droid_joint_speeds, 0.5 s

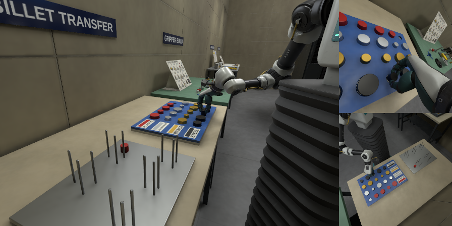R joints -28 37 122 -5 -90 92, 268 -445 41, 0 0 -100, 30 -95 0, 20, tips 15 29 124, 25 63 126, 7 64 125, -10 43 56, -22 42 50. Torso joints 457. Base. Camera 613 395 339, -17 -93 -34, -99 17 3

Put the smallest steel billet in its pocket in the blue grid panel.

[0.00, -0.03, -0.05, -0.03, 0.05, -0.01, 0.95, 0.000, 0.000, 0.000, 0.000, 0.000, 0.000, 0.000, 0.000, 0.000, 0.000, 0.000, 0.000, 0.000, 0.000, 0.000, 0.000, 0.000, 0.000, 0.000]
